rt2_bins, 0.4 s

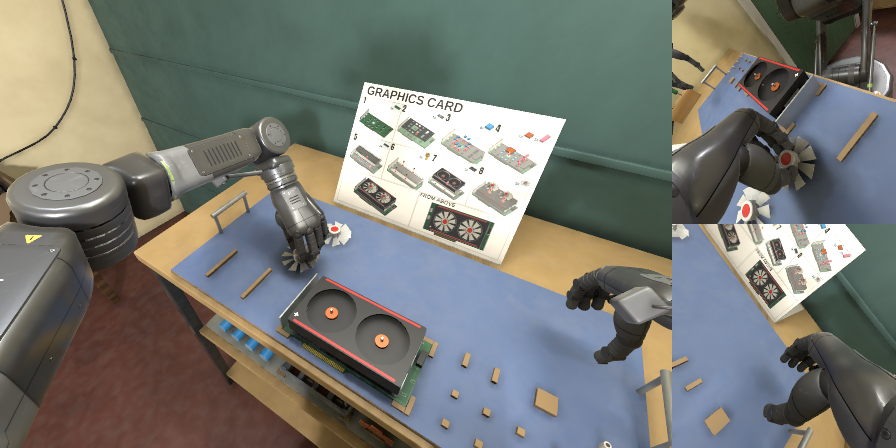R 408 -292 121, 0 0 -100, 100 1 0, 63, tips 15 8 125, 21 85 126, 4 86 126, -12 86 122, -27 88 109. L 552 157 54, 0 0 -100, 71 71 0, 21, tips 15 -27 124, 21 -63 126, 4 -64 125, -12 -57 122, -28 -58 109. Base. Camera 146 11 516, 73 12 -68, 14 -99 -2

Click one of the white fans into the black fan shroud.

0 128 128 128 128 128 128 88 128 128 128 128 128 128 128 128 128 128 128 128 128 128 128 127 128 133 128 128 128 238 128 128 128 128 128 128 128 128 128 128 128 128 128 128 128 128 128 128
